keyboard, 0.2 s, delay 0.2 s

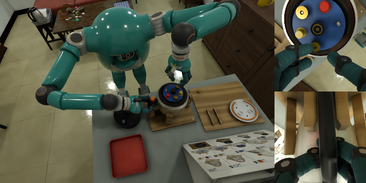R 15 653 322, 83 54 15, -18 0 98, 0, tips 0 8 140, 12 3 143, -12 1 143. L 120 530 382, 4 100 -2, -79 5 60, 21, tips 0 19 146, 12 -19 147, -12 -20 147. Base. Camera 784, -9 84 53, 99 11 0

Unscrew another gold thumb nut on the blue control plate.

L> d3 f2 s4 e9 x17 thumb 0 1 1 middle 0 1 0
